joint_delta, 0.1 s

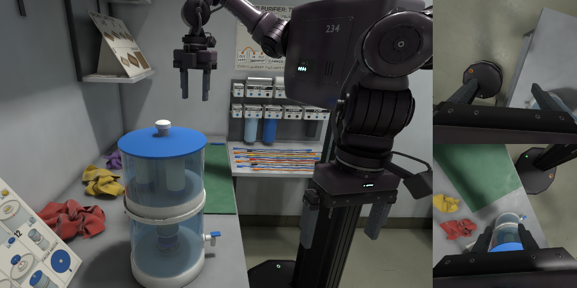R joints 137 39 -122 119 -73 31 126, 419 -165 1193, 0 0 -100, -61 79 0, 52. L joints 124 66 -135 123 -72 4 -147, 383 299 1046, 0 0 -100, 94 -33 0, 110. Torso joints 854. Base. Camera 726 469 1322, -48 -80 -36, -86 50 3

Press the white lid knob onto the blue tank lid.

done
